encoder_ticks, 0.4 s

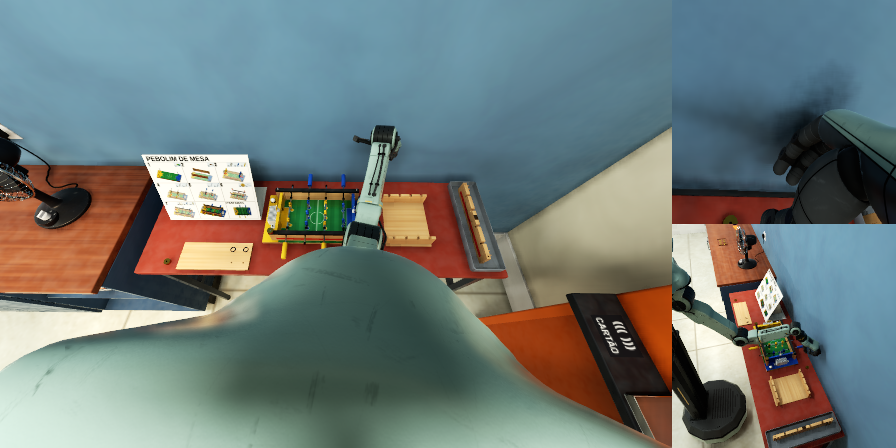R joints 4 35 73 -10 -72 16, 801 -62 197, 0 0 -100, 94 -34 0, 40, tips 20 27 149, 31 86 149, 8 85 150, -13 48 80. Torso joints 779. Base. Head 10 62. Camera 93 11 920, 46 8 -88, 17 -99 0
2091,2443,2873,1934,1232,2235,40,20,27,149,31,86,149,8,85,150,-13,48,80,779,0,0,2048,2161,2754

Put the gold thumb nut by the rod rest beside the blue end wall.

2091,2443,2875,1934,1231,2235,40,20,27,149,31,86,149,8,85,150,-13,48,80,738,0,0,2048,2161,2754
